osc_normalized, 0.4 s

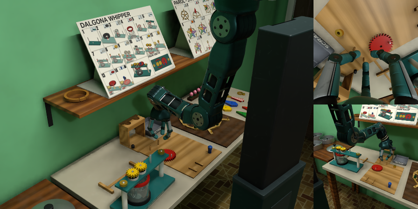R 450 -46 885, -3 1 -100, -59 81 2, 30, tips 0 -24 152, 20 12 152, -20 11 152. Base. Camera -525 797 1698, 68 -57 -45, -64 -77 0

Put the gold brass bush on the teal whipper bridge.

[0.169, -0.251, -0.155, -0.002, -0.007, -0.118, 0.57, 0.000, 0.000, 0.000, 0.000, 0.000, 0.000, 0.000, 0.000, 0.000, 0.000, 0.000, 0.000]
